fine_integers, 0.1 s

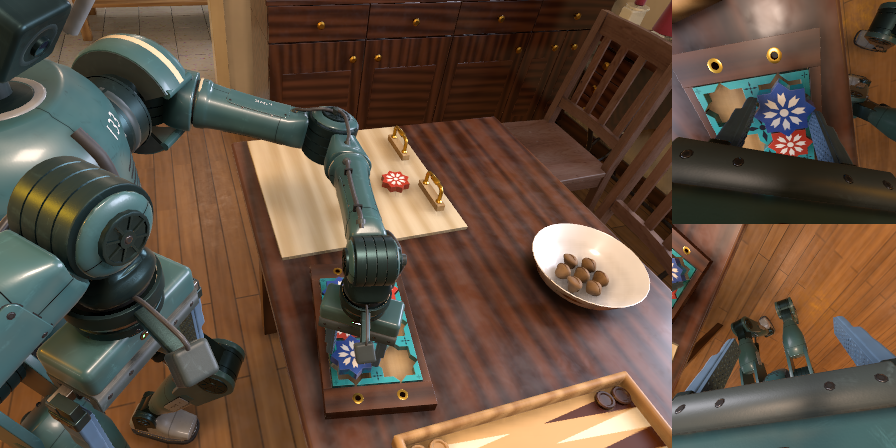R 310 -202 290, 0 0 -100, -18 -98 0, 110. L 472 32 64, 0 1 -100, -100 2 0, 62. Base. Camera 495 -372 701, -13 72 -68, 97 25 8
31017,-20159,28965,-31273,2842,-27,11000,47180,3158,6443,-22011,22383,82,6215,0,0,0

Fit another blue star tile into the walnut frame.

31017,-20138,28977,-31267,2844,-25,11000,47337,3040,6043,-22010,22383,31,5439,-4,3,0
